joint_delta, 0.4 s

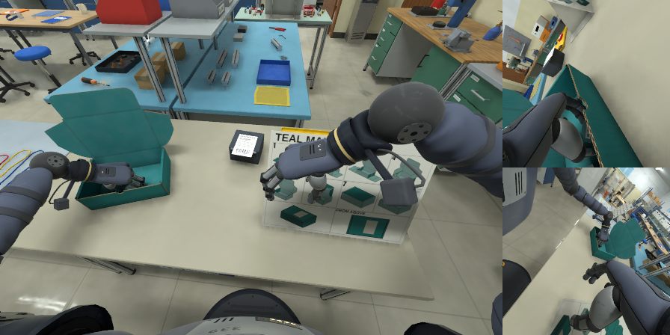R joints 75 48 -57 136 96 -76 5, 331 -69 253, 0 0 -100, 14 99 0, 66, tips 15 6 125, 23 87 125, 7 87 125, -10 40 66, -21 39 59. L joints 7 59 -4 86 94 -71 -86, 483 442 20, 25 7 -97, -28 96 0, 36, tips 15 -17 124, 23 -69 125, 7 -67 125, -10 -43 56, -22 -42 51. Torso joints 680. Base. Head 2 50. Camera 127 3 586, 64 3 -77, 4 -100 0

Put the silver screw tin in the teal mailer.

R500500500499500500500500t500500500i500500500m500500500r500500500l499500500 L501500499500499500500506t500503500i500497500m500496500r500500500l501501501 B500500500
